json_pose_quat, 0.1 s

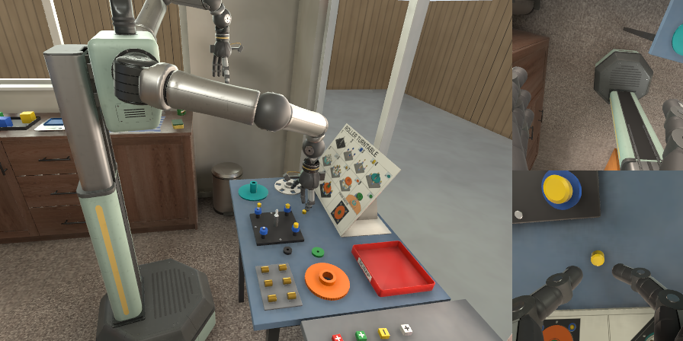R 603 -261 47, 0 0 -100, 17 98 0, 29, tips 0 -24 145, 23 102 129, 0 22 146, -23 103 129. L 420 269 415, 0 0 -100, 0 -100 0, 126, tips 0 76 145, 23 -74 147, 0 -74 147, -23 -74 147. Base. Camera 91 -1064 696, 31 82 -48, 94 -34 4
{"right": {"position": [0.603, -0.261, 0.047], "rotation": [0.001, -0.087, -0.996, 0.001], "gripper": 0.029, "thumb": [0.000, -0.024, 0.145], "index": [0.023, 0.102, 0.129], "middle": [0.000, 0.022, 0.146], "ring": [-0.023, 0.103, 0.129]}, "left": {"position": [0.420, 0.269, 0.415], "rotation": [0.000, -1.000, 0.000, 0.001], "gripper": 0.126, "thumb": [0.000, 0.076, 0.145], "index": [0.023, -0.074, 0.147], "middle": [0.000, -0.074, 0.147], "ring": [-0.023, -0.074, 0.147]}, "base": [0.000, 0.000, 0.000]}

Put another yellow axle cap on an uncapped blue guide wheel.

{"right": {"position": [0.603, -0.260, 0.035], "gripper": 0.028, "ring": [-0.023, 0.102, 0.130]}}
